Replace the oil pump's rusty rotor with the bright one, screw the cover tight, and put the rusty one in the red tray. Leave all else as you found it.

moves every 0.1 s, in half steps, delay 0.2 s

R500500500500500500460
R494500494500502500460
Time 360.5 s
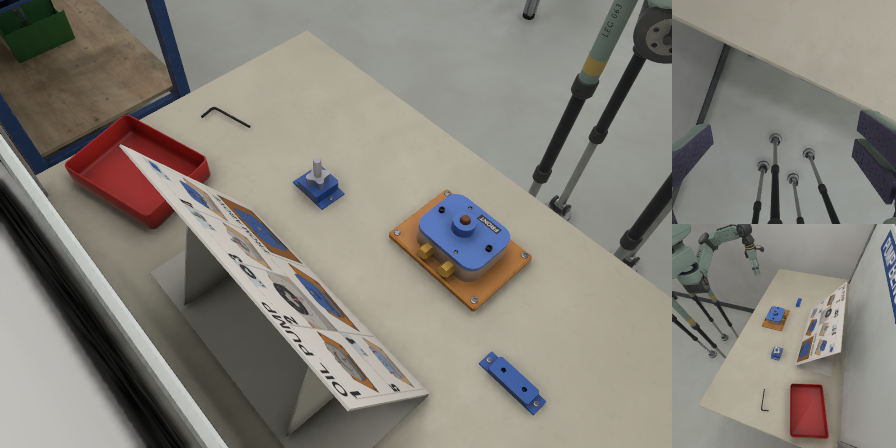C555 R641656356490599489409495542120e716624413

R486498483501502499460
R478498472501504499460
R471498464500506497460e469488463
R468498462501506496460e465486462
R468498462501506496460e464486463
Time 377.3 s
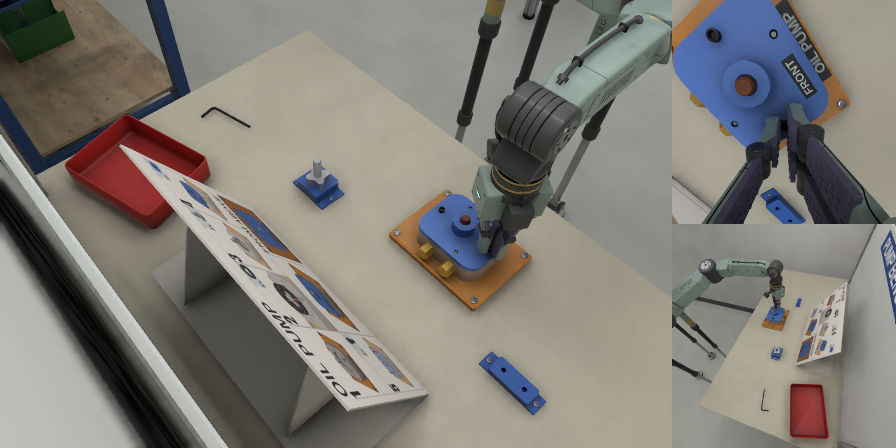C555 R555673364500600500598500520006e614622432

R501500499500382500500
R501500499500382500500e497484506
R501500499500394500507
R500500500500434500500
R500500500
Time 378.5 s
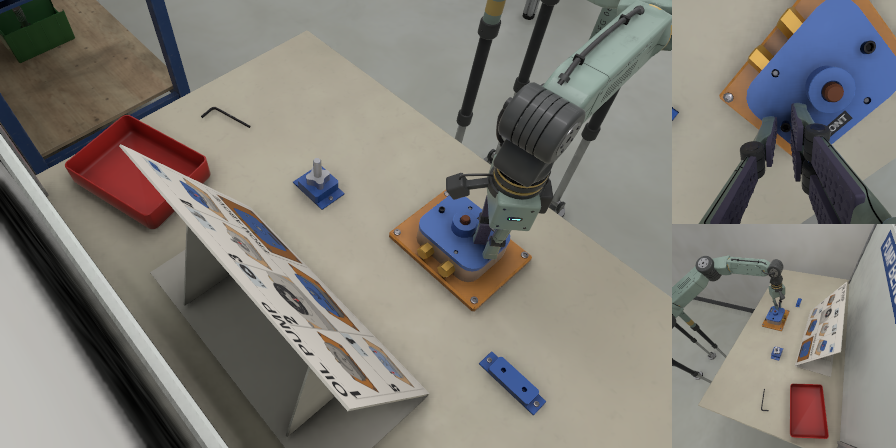C555 R555673363500600500510500600013e612617433

R499500501500614500500
R499500501500616500500e503512497
R499500501500616500500
R499500501500616500500e503510497
R499502501500616500500
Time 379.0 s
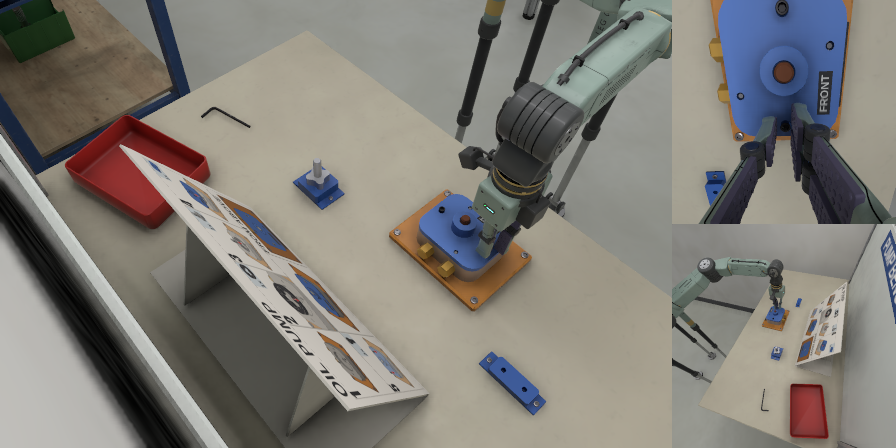C555 R555673364500600500584500554013e613620432

R501500501500618500500e504510499
R501500501500616500500
R501500501500614500500e504510499
R499500501500614500500
R500500500500616500500e501508499
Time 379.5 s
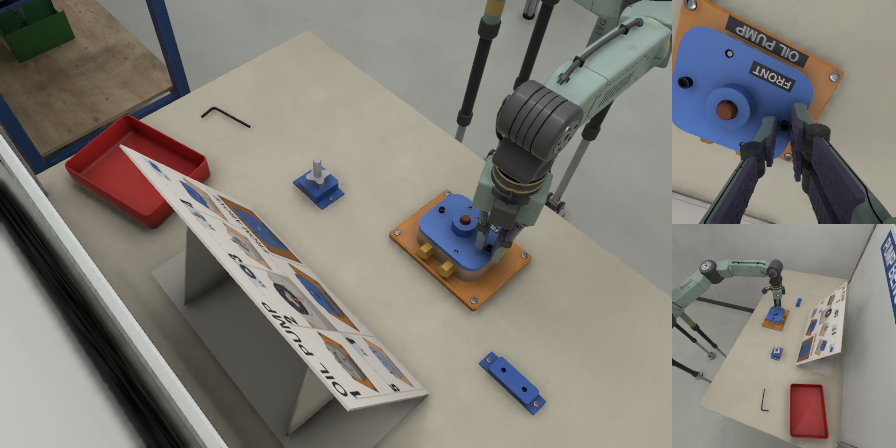C555 R555673364500600500581500442013e614623431

R501500501500616500500
R501500501500614500500e506510500
R503500500500616500500
R501500499500614500500e503508500
R501502499500614500500
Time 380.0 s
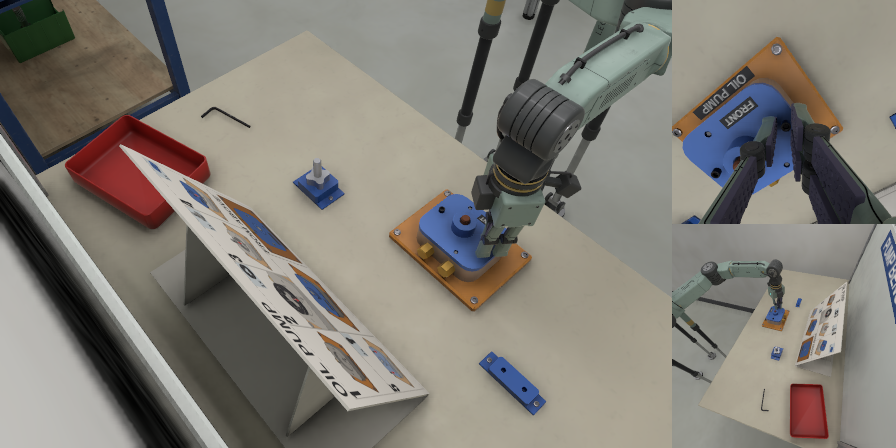C555 R555673364500600500485500401013e615626431

R501500499500616500500e500504500
R500500500500616500500
R500500500500614500500e499504499
R500500497500618500500
R500500497500614500500e500508500
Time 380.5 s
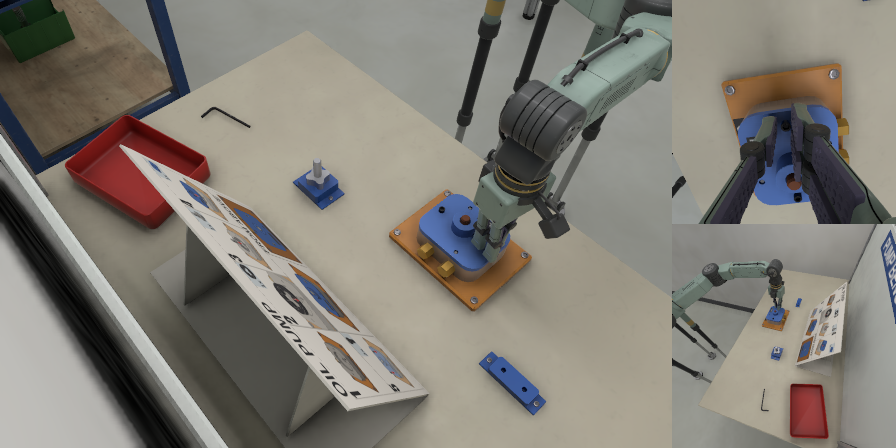C555 R556673364500600500405500468013e615628430

R500500500500616500500
R499500499500606500494e499500501
R499502499500566500500
R500500500500526500500
hold
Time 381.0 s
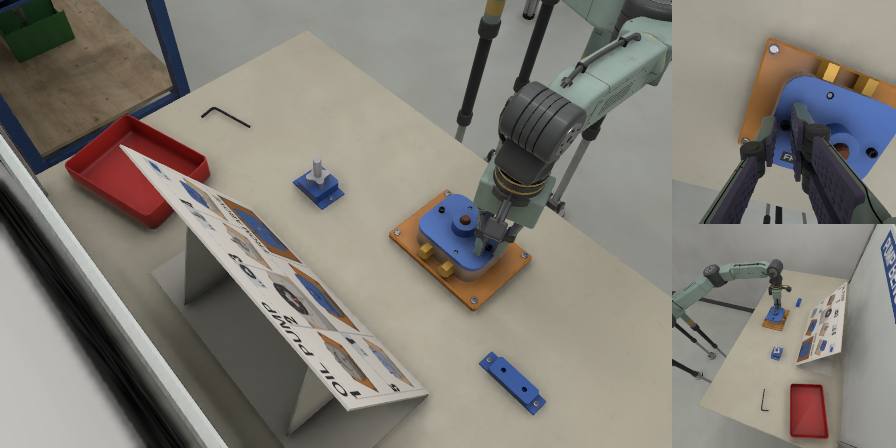C555 R556673364500600500418500557010e614629430

hold
hold
R500500500500450500500
R501500501500402500500
R501500501500386500500e506494503
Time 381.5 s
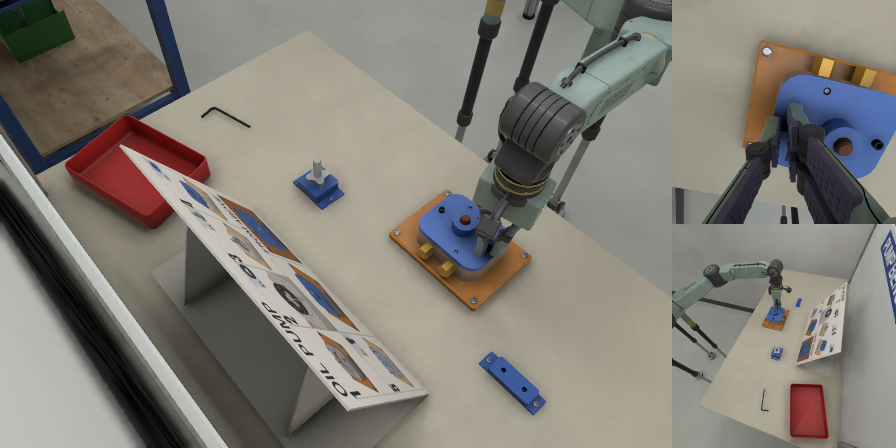C555 R556673364500600500411500546006e614629430

R500500503500386500500
R499500501500386500500e499488501
R499500501500384500500
R499500501500384500500
R499500501500384500500e497488500
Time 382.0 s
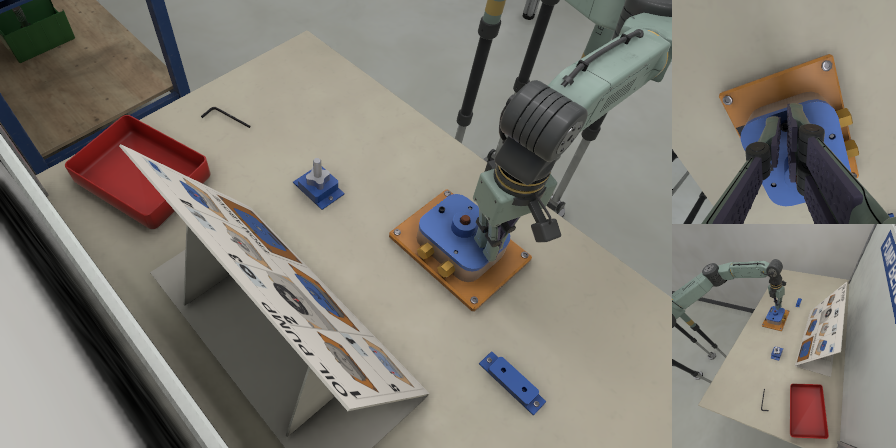C555 R556673364500600500417500444006e615628431

R499500501501384499500
R499500501500382500500
R497500500500384500500e500492503
R497500500500386500500
R497500500500384500500e493484501
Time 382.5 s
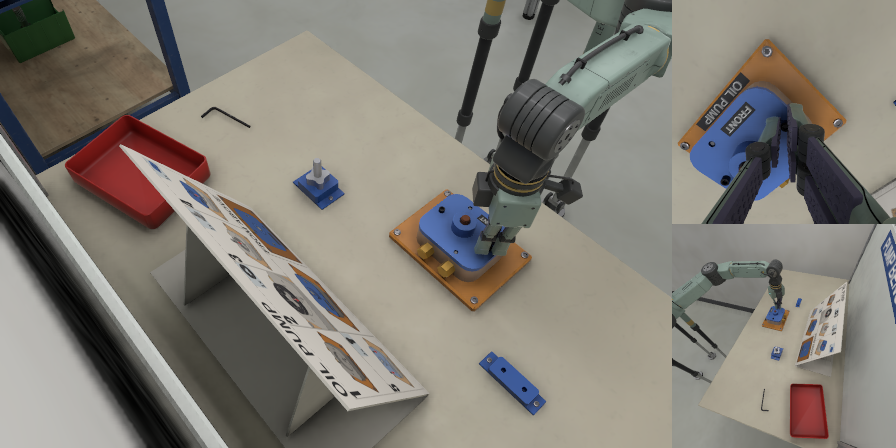C555 R555673364500600500502500400006e615626431

R499500499500386500500
R499500499500384500500
R499500499500384500500e496488501
R499500499500384500500
R499500499500384500500e496488504
